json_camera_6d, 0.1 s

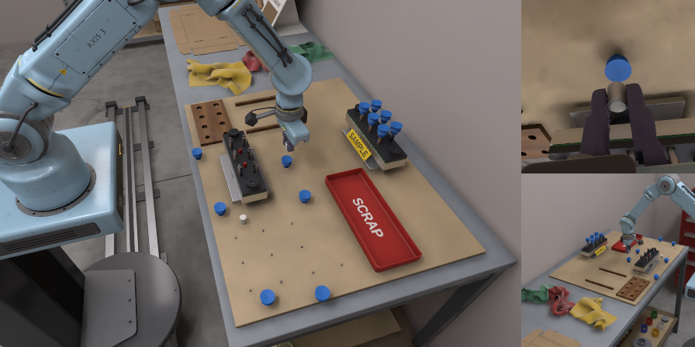R 69 -82 890, 2 69 73, 35 68 -65, 15. Base. Camera 683, -2 -68 -73
{"arm": {"position": [0.069, -0.082, 0.890], "rotation": [0.937, -0.268, 0.226, 0.350, 0.677, -0.648], "gripper": 0.015}, "base": [0.000, 0.000, 0.000]}

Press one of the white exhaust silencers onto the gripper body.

{"arm": {"position": [0.020, -0.096, 0.866], "rotation": [0.947, -0.249, 0.205, 0.322, 0.684, -0.654], "gripper": 0.008}, "base": [0.000, 0.000, 0.000]}
